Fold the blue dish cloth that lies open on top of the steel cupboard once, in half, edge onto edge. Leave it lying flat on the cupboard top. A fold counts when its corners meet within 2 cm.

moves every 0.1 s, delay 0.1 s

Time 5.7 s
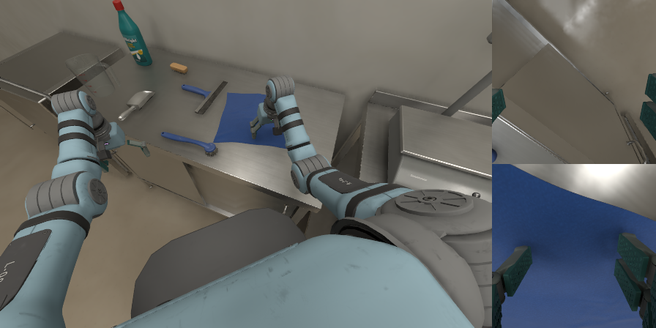C558 R520635372492597523402497479080e543603306 L403631335500600500407500463120e425577279

R500505499
R500505500
R500505500
R500505499
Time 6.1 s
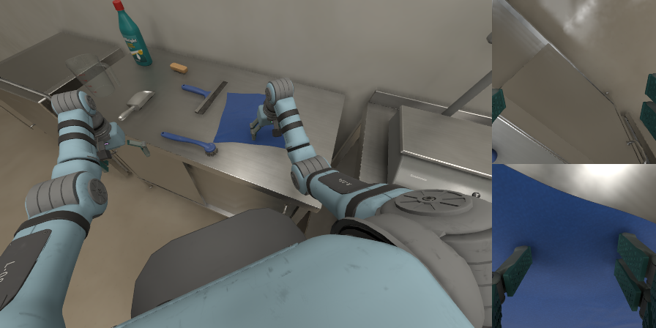C558 R520637372492597523402497479080e543603306 L403631335500600500407500463120e425577279

R500505499
R501505500
R501499500
hold
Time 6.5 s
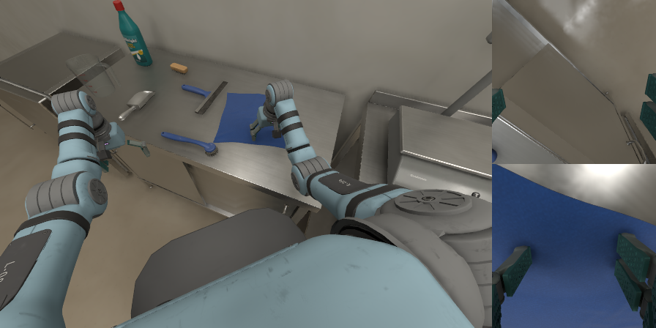C558 R520638372492597523402497479080e543603306 L403631335500600500407500463120e425578280

hold
hold
hold
hold
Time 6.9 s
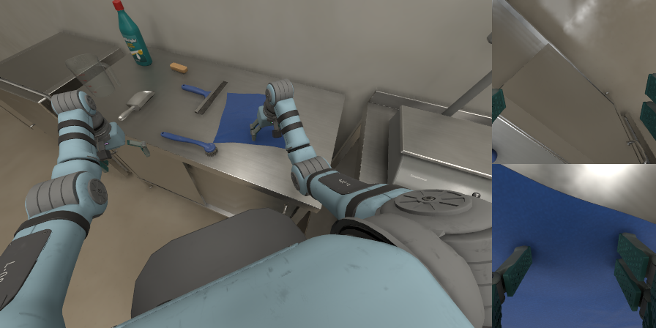C558 R520638372492597523402497479080e543603305 L403631335500600500407500463120e425577279

R500501499500501500500
R501502498
R507502494
R515502488500501500500
